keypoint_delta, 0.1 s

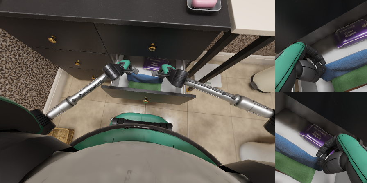R 122 604 273, -20 98 -4, 10 6 99, 0, tips 15 45 121, 21 58 126, 4 57 124, -13 52 122, -27 55 109. L -63 604 302, 19 98 -4, -10 -3 -99, 0, tips 16 -45 122, 20 -61 126, 5 -57 125, -12 -52 122, -28 -54 109. Base. Head 6 60. Camera 1166, -2 96 28, 100 3 0

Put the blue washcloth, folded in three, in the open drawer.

R500511494498496483498499483t504521489i499483494m500494497r500501500l500500500 L499510494499498483499501483t502478489i500520493m500509496r500500500l500500500 B500500500 E500499
